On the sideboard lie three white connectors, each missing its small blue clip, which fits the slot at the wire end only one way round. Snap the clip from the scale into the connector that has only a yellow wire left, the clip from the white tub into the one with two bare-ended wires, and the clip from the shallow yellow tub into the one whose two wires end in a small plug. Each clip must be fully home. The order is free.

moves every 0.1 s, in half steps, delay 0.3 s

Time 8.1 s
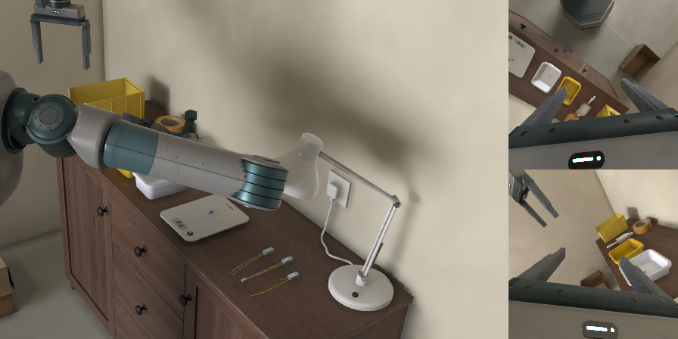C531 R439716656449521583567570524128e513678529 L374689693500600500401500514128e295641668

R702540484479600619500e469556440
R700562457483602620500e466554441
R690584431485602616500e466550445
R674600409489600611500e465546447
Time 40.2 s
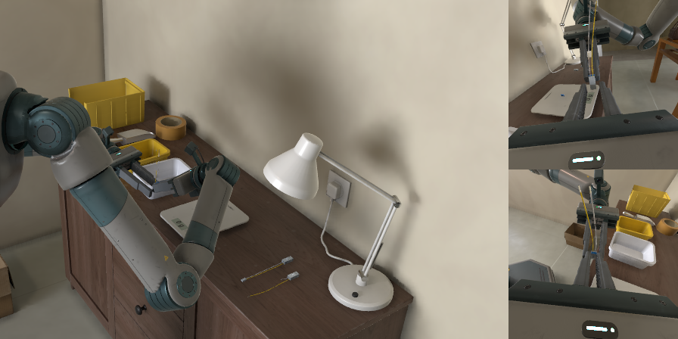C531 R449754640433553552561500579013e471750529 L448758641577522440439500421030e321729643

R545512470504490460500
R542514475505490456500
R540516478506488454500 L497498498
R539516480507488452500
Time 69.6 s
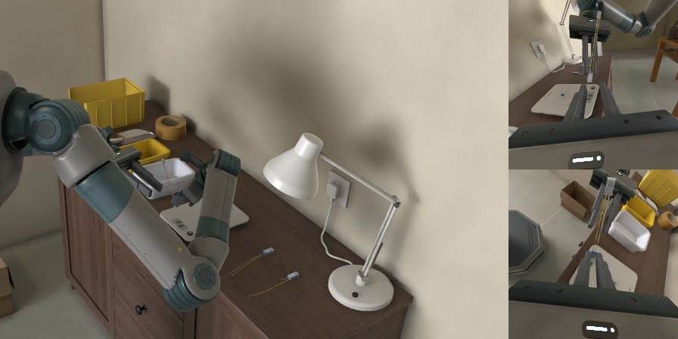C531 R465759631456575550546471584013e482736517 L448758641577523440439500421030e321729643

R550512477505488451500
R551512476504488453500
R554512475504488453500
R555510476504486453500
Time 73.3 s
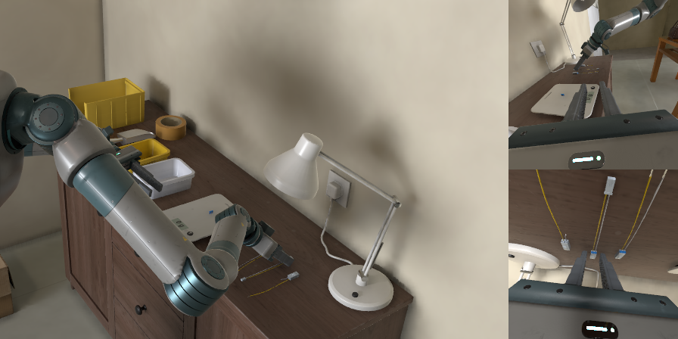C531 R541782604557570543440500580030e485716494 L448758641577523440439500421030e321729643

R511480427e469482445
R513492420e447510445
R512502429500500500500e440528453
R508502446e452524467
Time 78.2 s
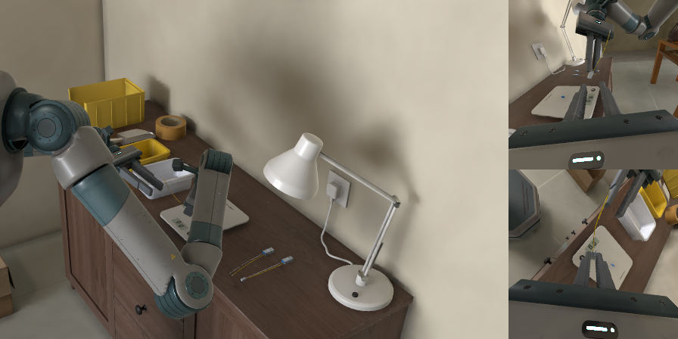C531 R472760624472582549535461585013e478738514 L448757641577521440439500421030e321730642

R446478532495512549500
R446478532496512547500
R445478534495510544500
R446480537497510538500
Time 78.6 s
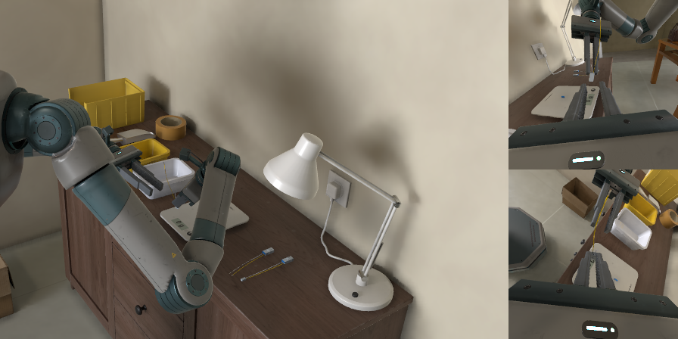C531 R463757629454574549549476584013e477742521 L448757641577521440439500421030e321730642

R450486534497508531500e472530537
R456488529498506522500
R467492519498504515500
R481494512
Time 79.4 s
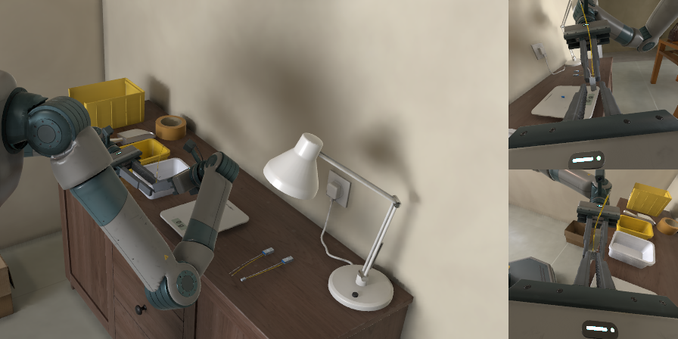C531 R449753640434555551561500579013e470750531 L448757641577521440439500421030e321730642

hold
hold
hold
hold
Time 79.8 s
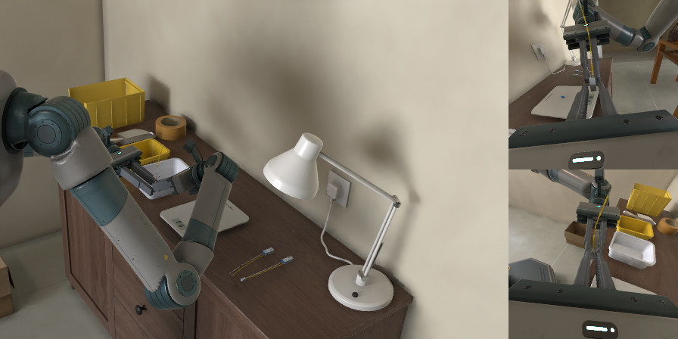C531 R449753640434555551561500579013e470750531 L448757641577521440439500421023e321730642

hold
R498498496500500500514
hold
L498496499
hold
R507498493
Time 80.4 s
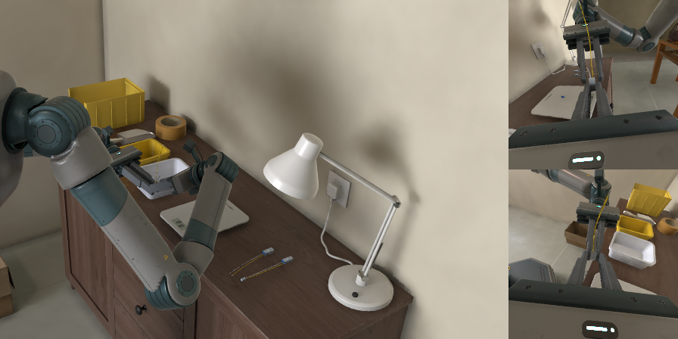C531 R449753640434555551561500579026e470750531 L448757641577521440439500421012e321730642

R525500480499502497500
R544504476494504491506
R559512481487508487500
R571518500480510480500
R578528519474514474500
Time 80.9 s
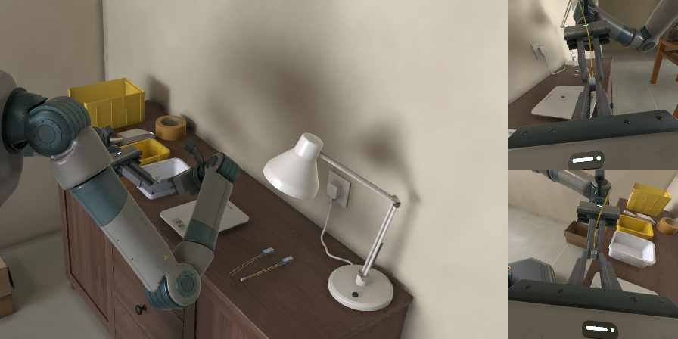C531 R450753639434555551562500579027e471749530 L448757641577521440439500421012e321730642

R584532532470516469500e560456547
R587534539469518466500
R587534539468520465500
R588536537468520465500
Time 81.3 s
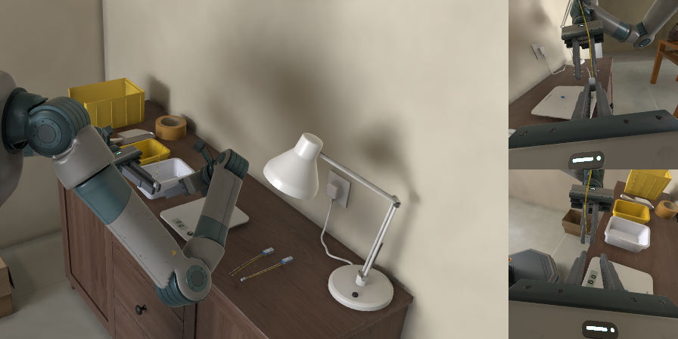C531 R459755637441564549565501576033e478744530 L448757640577521440439500421012e321730642

R585538535469518466500
R580544531470518469500
R562550522476514475500
R537552512483510482500
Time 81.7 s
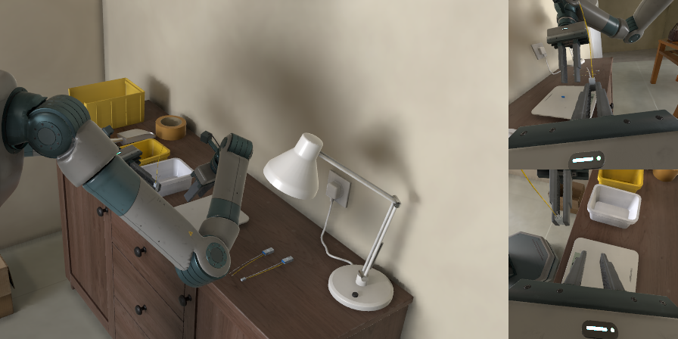C531 R476763645461583539573502568033e487736539 L448757641577521440439500421012e321730642

R515544502491506487500
R503526499
hold
hold
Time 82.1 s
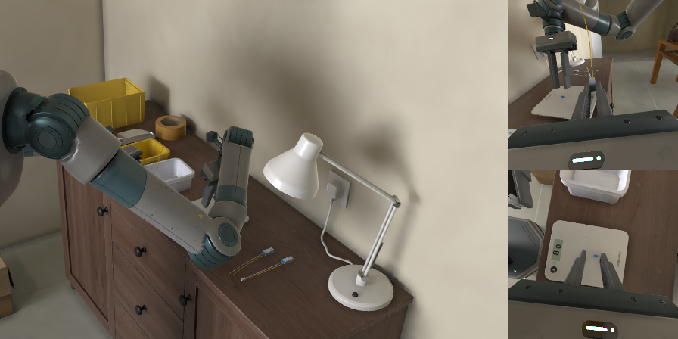C531 R486770649476592529579501562033e492731548 L448757641577521440439500421012e321730642

R498498499500500500500
hold
R498498499500500500491
R498500499
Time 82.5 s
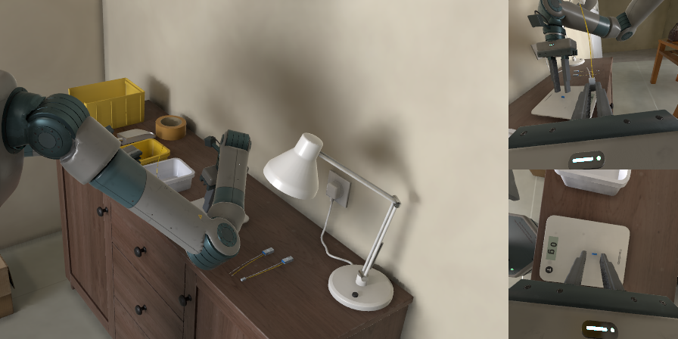C531 R488775649480594527580499560033e491732549 L448757641577521440439500421012e321730642

R498504499
R498508499
R497510501
R499510502
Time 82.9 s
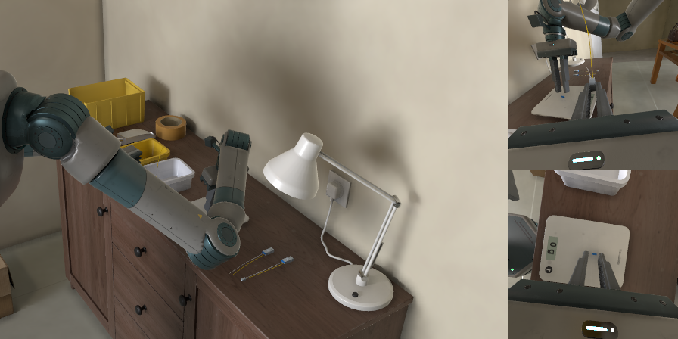C531 R488775649480594527580500560024e491732549 L448757641577521440439500421012e321730642

R499510502
R499510502
R498510499
R498508499
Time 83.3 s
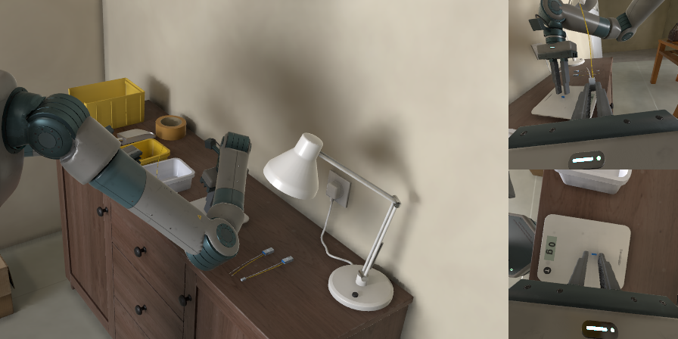C531 R488777649480594527580500560024e490733549 L448757641577521440439500421012e321730642

R498506499
R498504499
R498502499
R498502499
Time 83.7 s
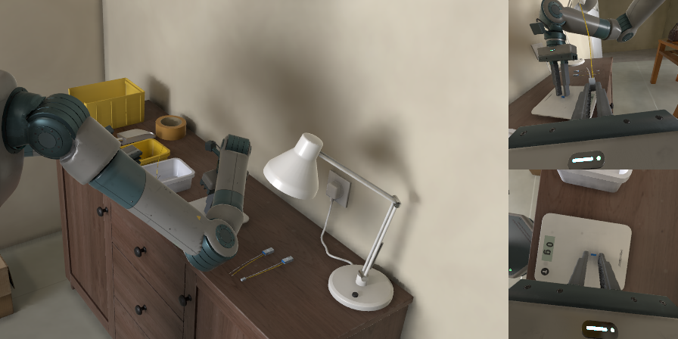C531 R488779650480594527580500560024e490734549 L448757641577521440439500421012e321730642

R498502496
R498504496
R498498499
hold
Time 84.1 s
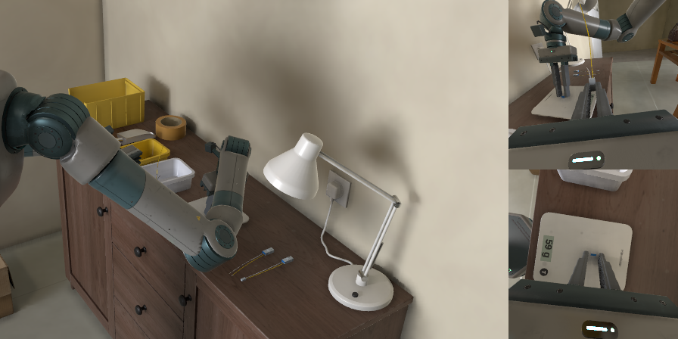C531 R488779650480594527580500560024e490734549 L448757641577521440439500421012e321730642

hold
hold
hold
hold
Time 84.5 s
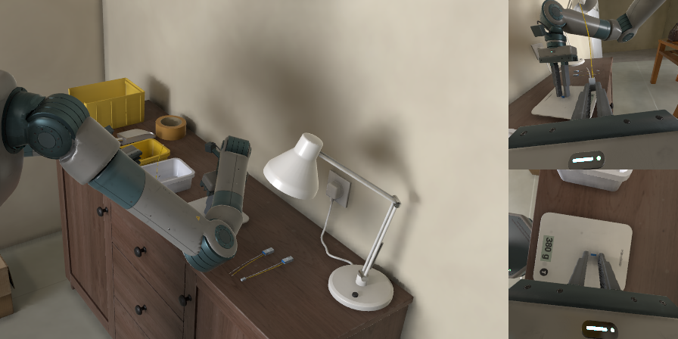C531 R488780650480594527580500560024e489734549 L448757641577521440439500421012e321730642

R498496496
hold
hold
R498496499500500500477
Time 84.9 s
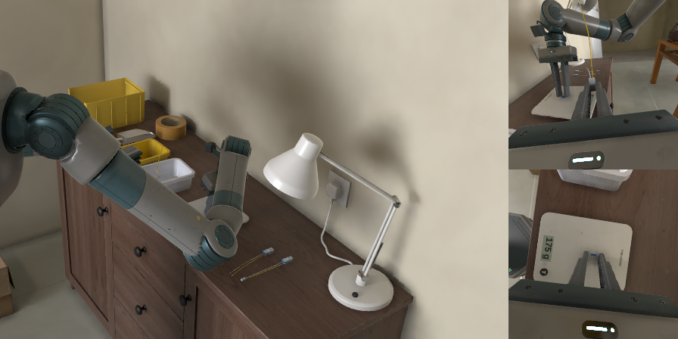C531 R488780650480594527580500560024e490734549 L448757641577521440439500421012e321730642

hold
hold
hold
hold
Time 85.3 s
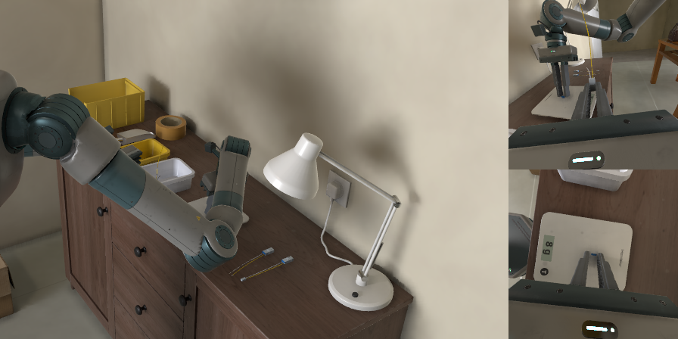C531 R488779650480594527580500560019e490734549 L448757641577521440439500421012e321730642

hold
R497474498502498501500
R493452496503496502500 L498498496
R479426489504492505500
R456414477506488509500
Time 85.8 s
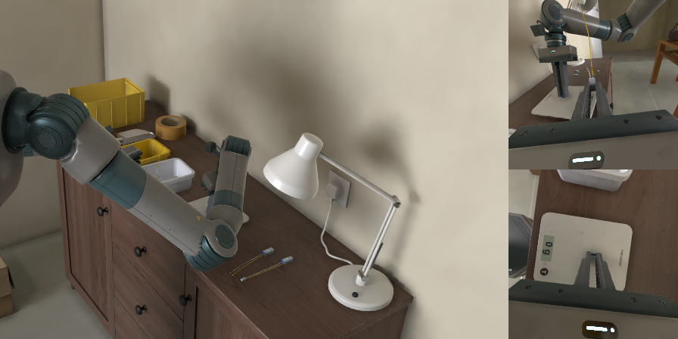C531 R488779650480594527580500560012e490734549 L448757641577521440439500421012e321730642

R431412463510482511500
R411416450511478512500
R401420444511476512500
R397422442511478512500
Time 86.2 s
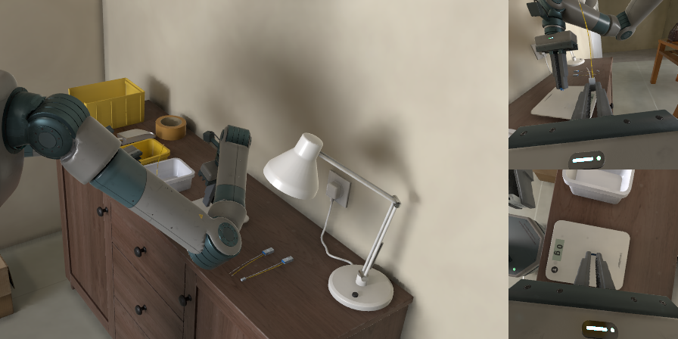C531 R484768648476593529577500564012e492731548 L448757640577521440439500421012e321730642

R403430448510480514500
R411440453509480513500
R424454471506484509500
R436468488505488508500
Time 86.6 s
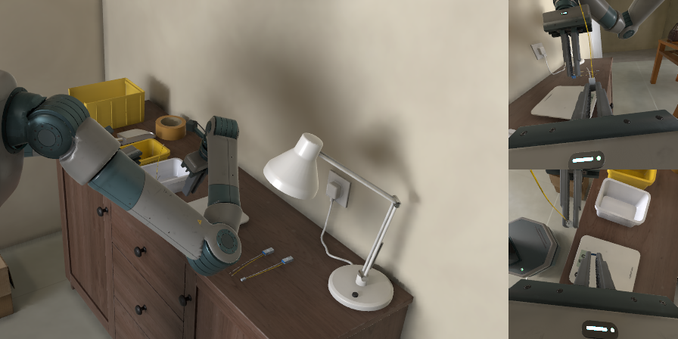C531 R468755639467589532568499573012e492731542 L448757640577521440439500421012e321730642

R445484508
R452494519
R463502521
R470504517
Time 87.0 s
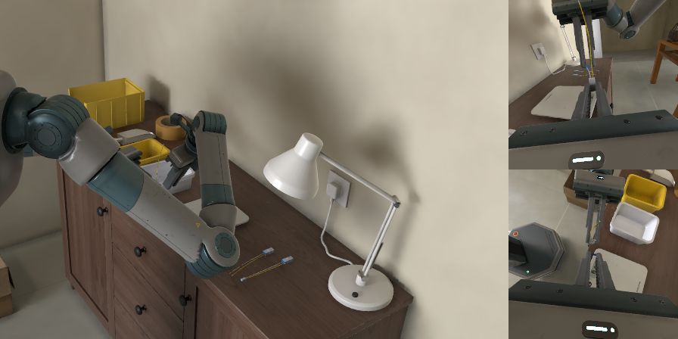C531 R456748635460586532562500578012e491732540 L448757640577521440439500421012e321730642

R482504510
hold
hold
hold
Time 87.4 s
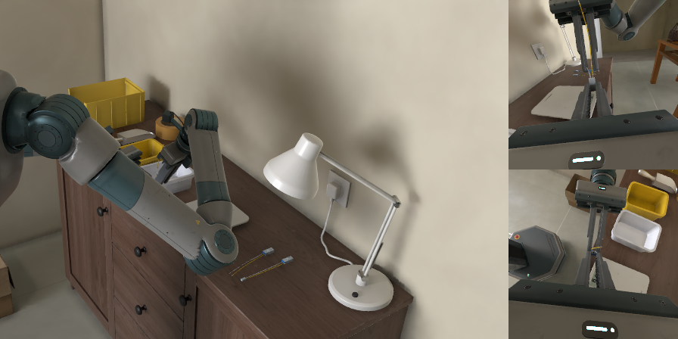C531 R451748638459586532562500579012e490733544 L448757641577521440439500421012e321730642

R496496500
R493498500503498499500
R491498504
R491502504
R492504502
R493506500
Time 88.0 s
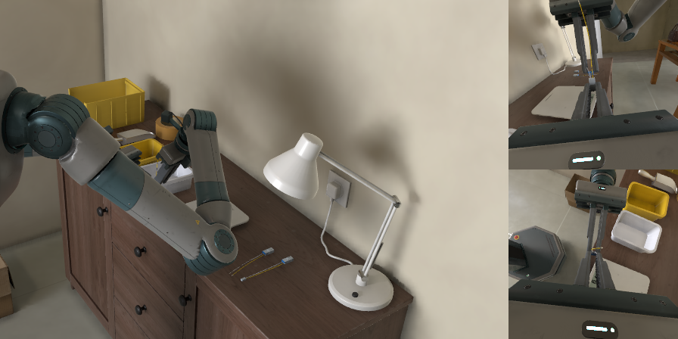C531 R450749639459585532562500579012e490733545 L448757641577520440439500421012e321730642

R493508500
R493508500
R494508498
R496506500
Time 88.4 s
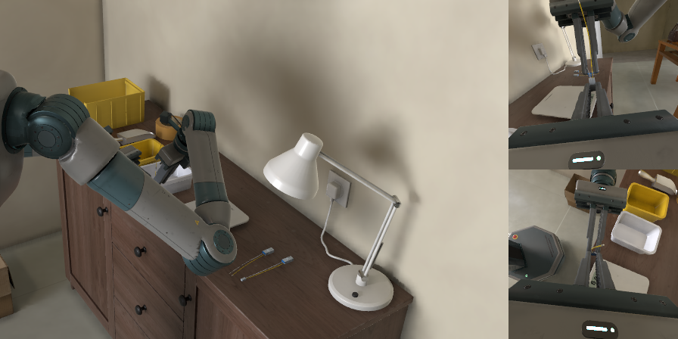C531 R450749640459585532561499579012e489734545 L448757641577520440439500421012e321730642

R496506500
R496506500
R496506500
R496506500
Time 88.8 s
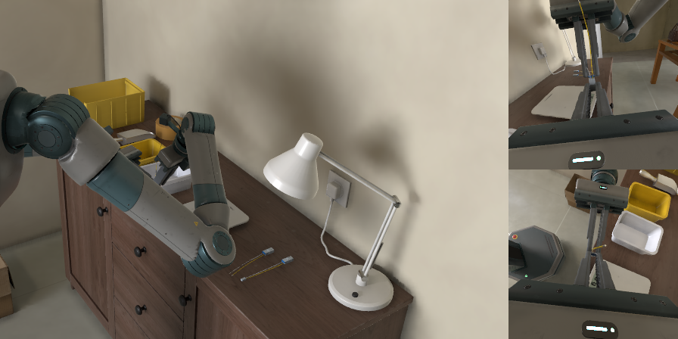C531 R449751640459585532561499579012e489735545 L448757641577521440439500421012e321730642

R496508500
R496508500
R496510500
R494510501 L500490496
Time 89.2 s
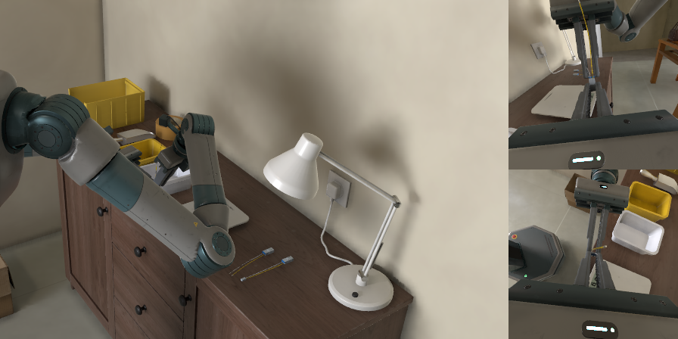C531 R449752640459585532561499579012e488735544 L448757641577521440439500421012e321730642

R494512501
R494512501
R494512501
R498498499500500500500 L497498498500500500500
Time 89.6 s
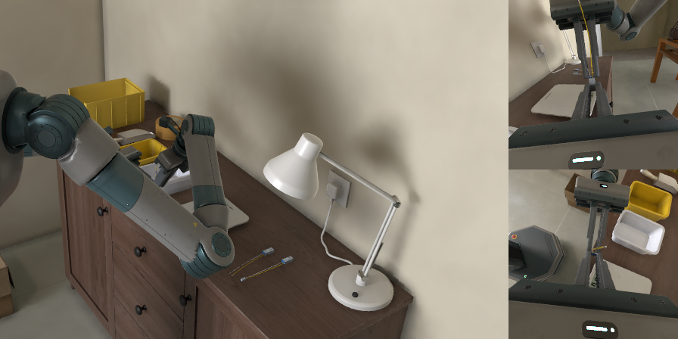C531 R449753640459585532561499579012e488735544 L448758641577522440439500421012e321730642

R497496498
hold
hold
hold
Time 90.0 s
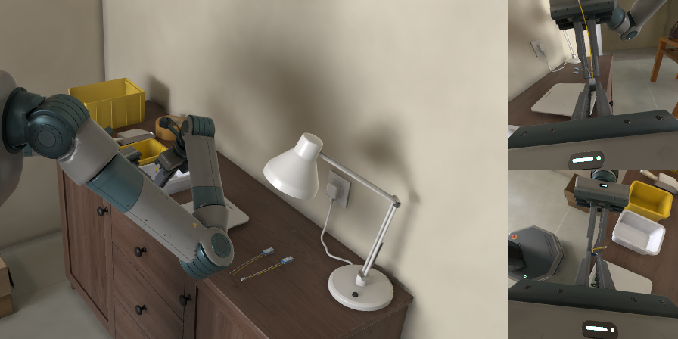C531 R449753640458585532561499579012e488736544 L447758641577523441439500421012e320730643

hold
R498496499
R499494497501500503500
hold
R499494497 L498498499
hold
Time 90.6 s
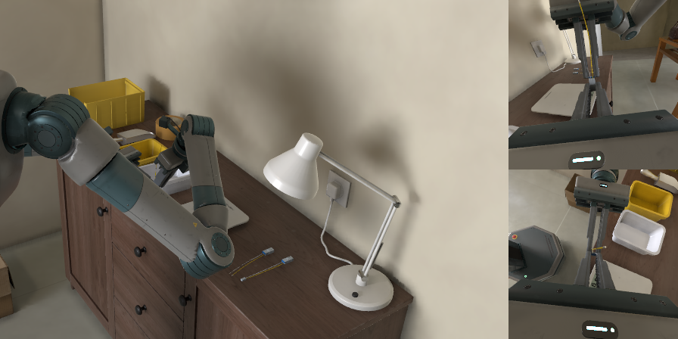C531 R449753640458585532561500579012e488736544 L447758641577522440439500421012e320730642

hold
R499492497 L499496497
R500488496498500499500 L500494496
R502482494499500497500 L500492496499500497500
R502482494 L500490496
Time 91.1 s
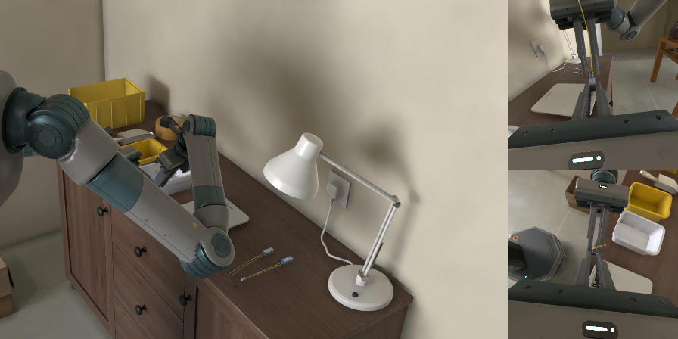C531 R449752640457584532561500579012e488736544 L447758641577522440439499421012e320730642

R502482494499500497500 L500492496
R503482495 L500492496499502497500
hold
R499490497 L499498497500500500500
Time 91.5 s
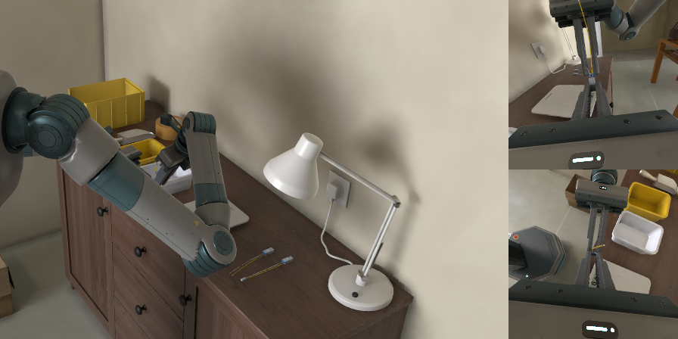C531 R450750639458585532561500579012e489734544 L448757641577521440439500421012e321730642

L499498497
hold
hold
hold
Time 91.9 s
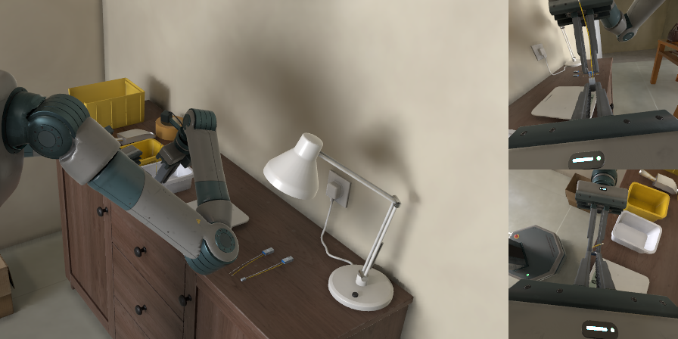C531 R450749639459586532561500579012e490733545 L448757641577520440439500421012e321730642

hold
R496498500
R496500500
R494502501
R494504501
R494508501
R494508498
R494508498
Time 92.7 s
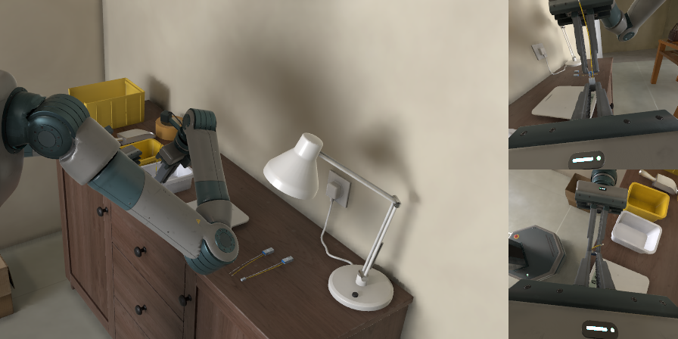C531 R450749639459586532561500579012e490733545 L448757641577520440439500421012e321730642

R496506500
R496506500
R496506500
R497506498
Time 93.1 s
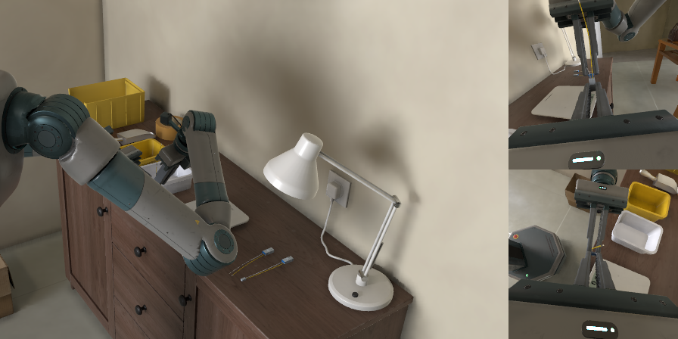C531 R450750639459585532561500579012e490734545 L448757641577521440439500421012e321730642

R497506498
R497506498
R496508500
R496508500
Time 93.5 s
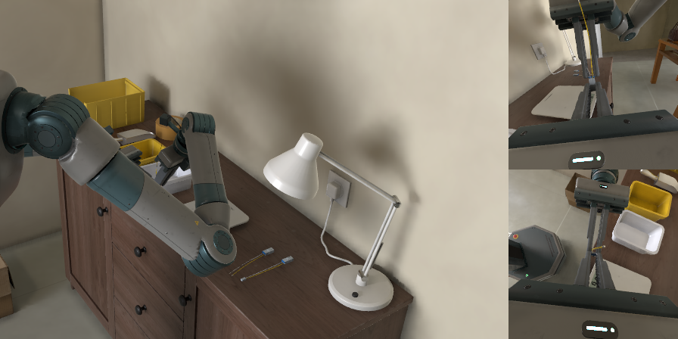C531 R449751640459585532561500579012e489734545 L448757641577521440439500421012e321730642

R496510500
R496510500
R496512500
R496512500
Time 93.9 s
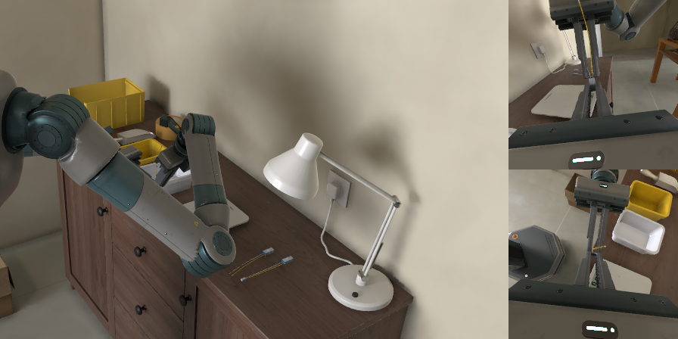C531 R449752640459585532561500579012e489735544 L448758641577522440439500421012e321730642

R496512500
R497496498 L497496498500500500500
hold
hold
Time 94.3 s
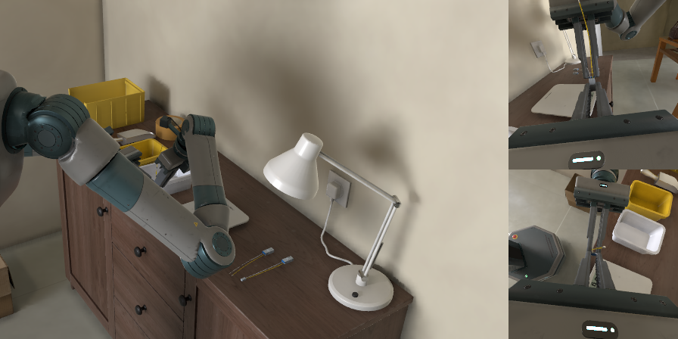C531 R449753640458585532561500579012e488735544 L448758641577523441439500421012e321730642

hold
hold
hold
R499494497502502501500
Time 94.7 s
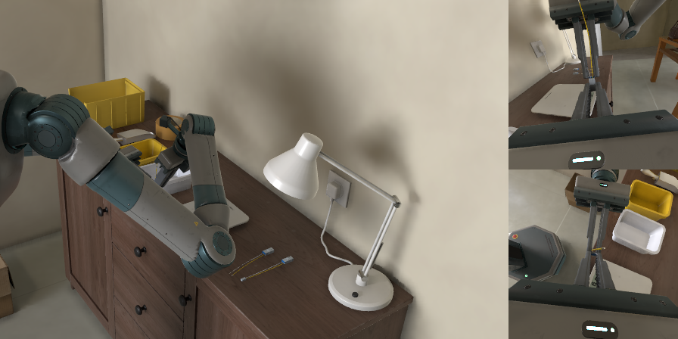C531 R449752640459585532561500579012e489735544 L448758641577523440439500421012e320729643

R500488496
hold
R499490497502500501500
L498500499
hold
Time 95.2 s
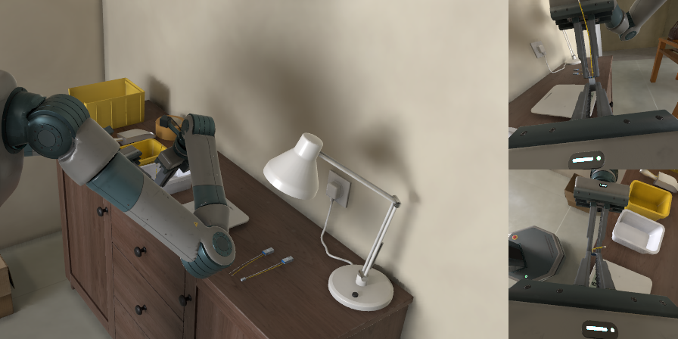C531 R449752640459585532561500579012e489735544 L448757641577522440439500421012e321729642

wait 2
R499494497
R499490497 L499494497499500497500
R500488496498500499500
R500486496 L499492497
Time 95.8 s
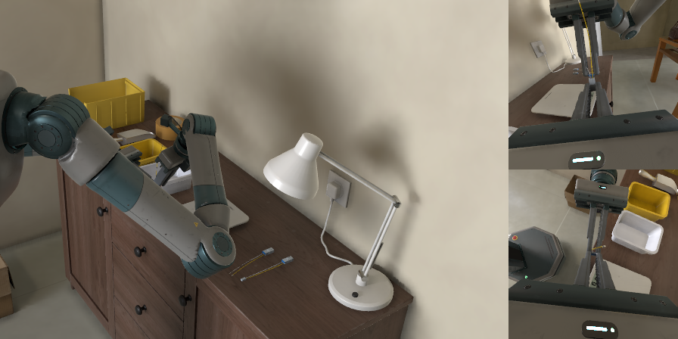C531 R449751639458585533561500579012e489735544 L448758641577522440439500421012e321730642

R500486496 L499494497
R499486497499500497500 L499494497498500499500
hold
hold
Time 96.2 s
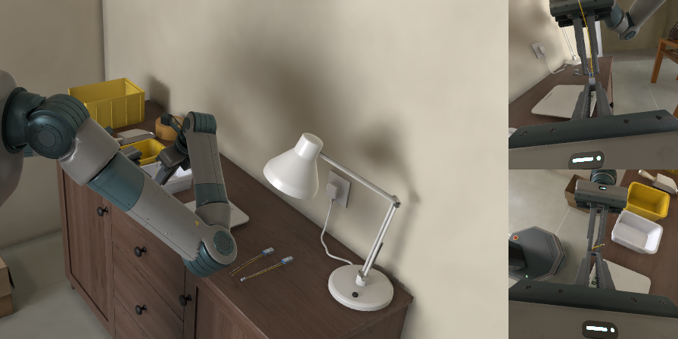C531 R450750639459585532561500579012e490734544 L448757641577521440439500421012e321730642

R497496498
hold
hold
hold
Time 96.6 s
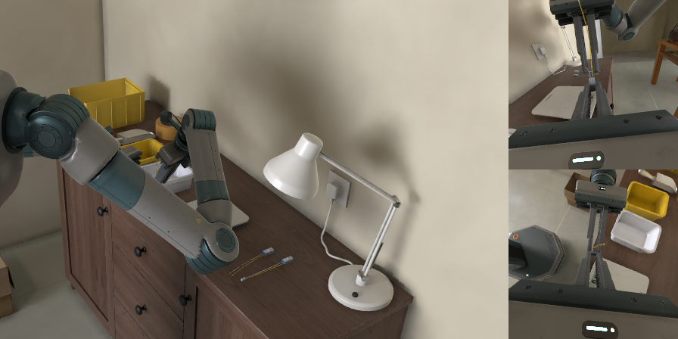C531 R450749639460586532562500579012e491733545 L448757641578520440439500421012e321730642

hold
R496500500500498500500
R496502500
R494506501
R496508500
R496508500
R496506500
R496506500
